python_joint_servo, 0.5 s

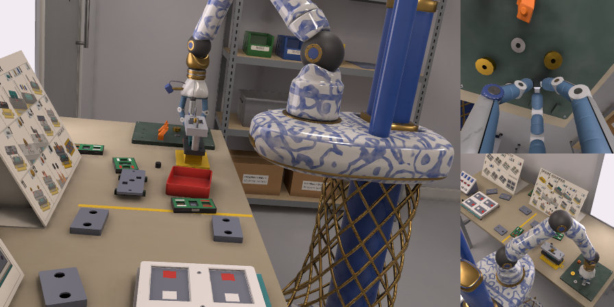R joints 47 41 -4 112 7 27 46, 333 -328 31, 0 1 -100, -22 -98 -1, 16, tips 0 -16 147, 14 8 147, -14 8 147. Torso joints 576. Base. Camera 570 1261 426, -22 -93 -29, -97 20 12
arm.servo_j([0.817, 0.719, -0.077, 1.956, 0.121, 0.474, 0.808])
arm.gripper.move(0.016)
arm.move_thumb(0.000, -0.016, 0.147)
arm.move_index(0.014, 0.008, 0.147)
arm.move_middle(-0.014, 0.008, 0.147)
torso.move(0.576)
base.move(0.000, 0.000, 0.000)

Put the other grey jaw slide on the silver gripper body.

arm.servo_j([0.817, 0.724, -0.076, 1.959, 0.123, 0.464, 0.807])
arm.gripper.move(0.000)
arm.move_thumb(0.000, -0.010, 0.145)
arm.move_index(0.006, 0.003, 0.145)
arm.move_middle(-0.006, 0.003, 0.145)
